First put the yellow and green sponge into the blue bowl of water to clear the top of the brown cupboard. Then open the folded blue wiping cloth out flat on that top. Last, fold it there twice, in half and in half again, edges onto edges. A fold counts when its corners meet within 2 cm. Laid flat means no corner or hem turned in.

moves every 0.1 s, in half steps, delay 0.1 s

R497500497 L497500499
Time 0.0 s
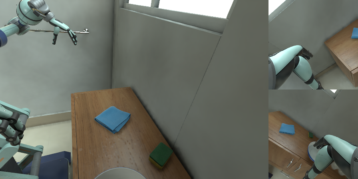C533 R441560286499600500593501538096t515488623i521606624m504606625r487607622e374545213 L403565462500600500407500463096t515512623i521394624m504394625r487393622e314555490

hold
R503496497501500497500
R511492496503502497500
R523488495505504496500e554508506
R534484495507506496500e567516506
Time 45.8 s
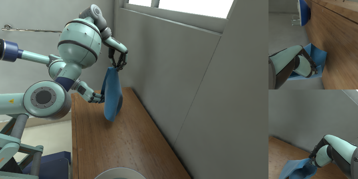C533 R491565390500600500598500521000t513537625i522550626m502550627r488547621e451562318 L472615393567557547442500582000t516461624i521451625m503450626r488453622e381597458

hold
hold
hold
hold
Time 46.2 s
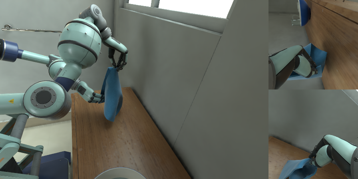C533 R491565390500600500598500521000t513537625i522550626m502550627r488547621e451562318 L472615393567557547442500582000t516461624i521451625m503450626r488453622e381597458

hold
R496498499500498500500 L496498499
R496498501500496500500 L493496498499500503500
R496498506499490498500e502492499 L487492498497500505500
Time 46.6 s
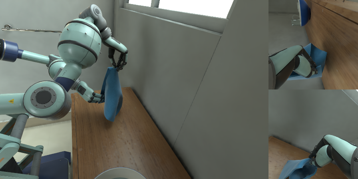C533 R491565390500600500598500522000t513537625i522550626m502550627r488547621e451562318 L472615393567558547442500582000t516461624i521451625m503450626r488453622e381597458

R496500508499482496500 L479486500496502508500
R495498512498476494500 L471480501495502510500
R494502514498470494500 L466478500492504515500
R493500519498466494500e502502499 L466474500492504515500
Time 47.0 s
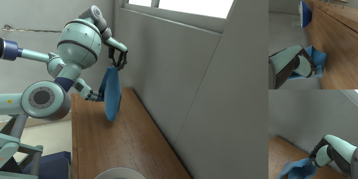C533 R491565393503600499593498535000t513537625i522550626m502550627r488547621e451561316 L467612393564563544444499583000t516461624i521450625m503450627r488453622e380595460

R495500516498464494500 L465472501492504515500
R495500516498466494500 L466470500492504515500
R495500516498466494500 L469468502491504518500
R495502516498464494500 L471468501491502518500
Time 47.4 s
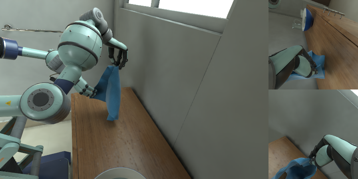C533 R491565397508600498581495558000t513537625i522550626m502550627r488547621e452561314 L460607393557573538447498585000t516461624i521450625m503450627r488453622e379590463

R495500516498464494500 L472470503492502515500
R495500516498466494500 L473468502492504515500
R493500517498466494500 L473466502492504515500
R493500517498466494500 L476464504491504518500
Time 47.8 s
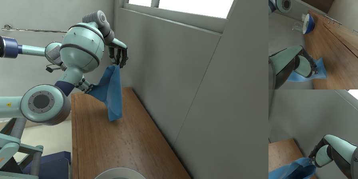C533 R490566400512599499563493577000t514538625i522550626m502550627r488547621e452562314 L455601394549581532449498586000t516461624i521450625m503450626r488453622e379585466

R495500516498466492500 L476466504491504518500
R495502516498464492500 L478464503492504515500
R495502516498464494500 L480464504492504515500
R493500517498464494500 L482462504492504515500
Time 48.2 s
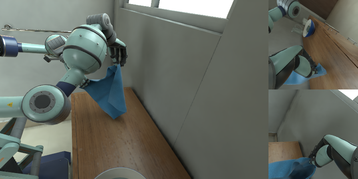C533 R490567404517598501541492591000t514538625i522550626m502550627r488547621e451563315 L450594394541588525452497588000t516461624i521450625m503450626r488453622e379580468

R493500517498466494500 L482464504492502515500
R495500516498466494500 L482462504491502518500
R495500516498466494500 L485462505491504518500
R494500514498464494500 L485460507492504515500
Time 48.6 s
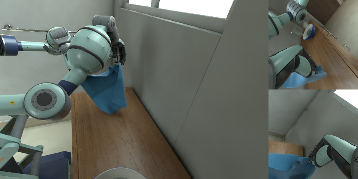C533 R490567408521598504517493598000t514538625i522550626m502549627r488547621e451563318 L446586395530594518454498589000t516461624i521450625m503450626r488453622e379576469

R493502517498464492500m503486492 L487460506492504515500
R494500514498466492500 L487460506492504515500
R492500515498466494500 L489460506492504515500
R492500515498466494500 L492460507492502515500
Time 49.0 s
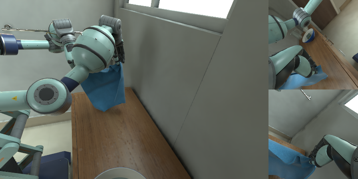C533 R490567412524597508491494599000t515538625i522551626m503549627r488547621e450562322 L443578397520597512458498591000t516461624i521450625m503450626r488453622e380571468

R492502515498466494500 L492460507493502517500
R492502515498464494500 L494458508492504515500
R492502513498464494500 L497456509490504516500t505462479
R492500513498468492500 L497460509492504515500
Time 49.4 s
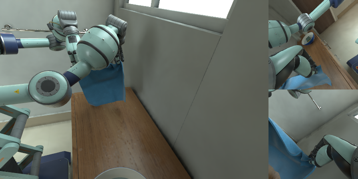C533 R489568416525596513465497594000t515538625i522551626m503549627r488547621e448559328 L442570398509599505460499592000t516461624i521450625m503450627r488453622e382567467

R490502509498472494500 L498466507494502513500
R492500507499478496500 L497474505495502510500
R492500502499486496500 L499480503
R491500499499492498500 L498488501499500503500
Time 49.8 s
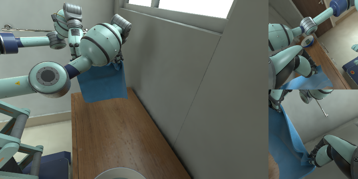C533 R489568419526595516448499586000t515538625i522551626m503549627r488547621e445555333 L442564400501600500462500593000t516461624i521450625m503450627r488453622e384564466

hold
R494498496
hold
R492498496
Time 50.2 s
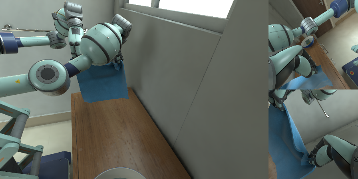C533 R489568419526595516446500584000t515538625i522551626m503549627r488547621e445554335 L442563400500600500462500592000t516461624i521450626m503450627r488453622e385563465

hold
hold
hold
hold
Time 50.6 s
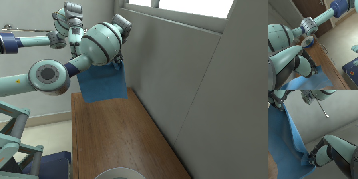C533 R489568419526595516446500584000t515538625i522551626m503549627r488547621e445554335 L442563400500600500462500592000t516461624i521450626m503450627r488453622e385563465

hold
hold
hold
hold
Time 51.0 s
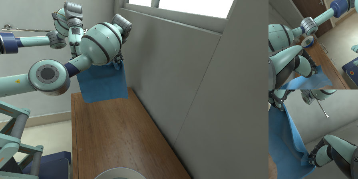C533 R489568419526595516446500584000t515538625i522551626m503549627r488547621e445554335 L442563400500600500462500592000t516461624i521450626m503450627r488453622e385563465

hold
hold
hold
hold
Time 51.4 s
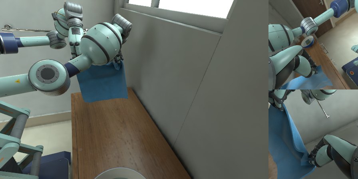C533 R489568419526595516447500584000t515538625i522551626m503549627r488547621e445554335 L442563400500600500462500592000t516461624i521450626m503450627r488453622e385563465

R482504516503496495500e488480523 L487500519e490502507
R471512539506492492500e486482528 L476500543
R460516559507490489500e478486536 L465500566
R453522570509488489500e476488541 L459504574
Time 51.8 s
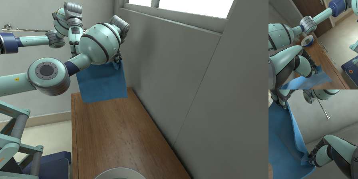C533 R486570425528594520443500582000t515538625i522551626m503549627r488547621e444553335 L439563406500600500462500592000t516461624i521450626m503450627r488453622e381563468

R457536562509486489500e478498543 L463520567501502502500
R467552542507486489500e485510532 L472536549
R487566506504488494500e499520509 L491552511
R506570473500490500500e504530494 L507562477
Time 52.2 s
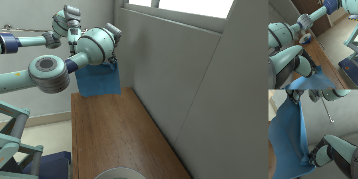C533 R479580438533591527436501576000t515538625i522551626m503549627r488547621e443553339 L433569419500600500462500593000t516461624i521450626m503450627r488453622e371567476

R516566451494490500500e504534494 L516564453
R516560445489490499500e502530499 L518560444
R517548442489490497500e503524497 L519550441
R516542438489490497500e504518494 L520542437
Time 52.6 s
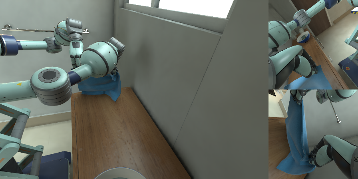C533 R483593429531592525430505572000t515538625i522551626m503549627r488547621e446559332 L437582410499600500462500593000t516461624i521450626m503450627r488453622e372575474

R518538433486494496500 L523540429
R523530427486496496500 L528536424
R525522427486498496500 L529530421
R525522427488498495500 L529530419
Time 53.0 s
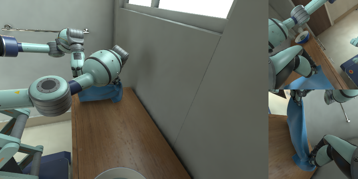C533 R489601415533593518427513568000t515538625i522551626m503549626r488547621e449562324 L443591395499600500462499593000t516461624i521450626m503450627r488453622e380578467

R525522427489498497500 L529530419499500498500
R524524425489498497500 L529532421
R523526429491500497500 L528536424
R522528432490504495500 L527540426
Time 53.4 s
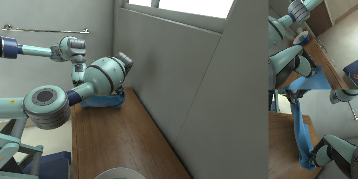C533 R495606399535593511427520565000t515538625i522551626m504549626r488547621e451564315 L450598378499600500462500593000t516461624i521450626m503450627r488453622e389581456

R523530434490506495500 L525544427
R523530434491506497500 L525546427
R521532434491504497500 L525546429
R522534436491504497500 L525546429
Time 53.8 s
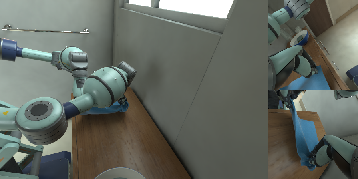C533 R501613385538592503430526567000t515538625i522551626m503549626r488547621e453567306 L456608363499600500462499593000t516461624i521450626m503450627r488453622e396585444

R522534436492506496500e501510491 L525548429
R522532436492506496500 L525548429e521512434
R522530436492504494500 L525548429e520506433
R520532437492504496500 L524544431e520490439
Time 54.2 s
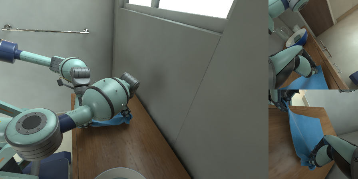C533 R506621372540591496433532567000t515538625i522551626m504549626r488547621e453569298 L462618348499600500462499593000t516461624i521450626m503450627r488453622e401588431

R518530444492506496500 L520540439e521476447
R513524456493504498500 L516532453e518470458
R502518474499504503500 L509524470499500498500e511482469
R494516489506504504500 L504520486e505494482
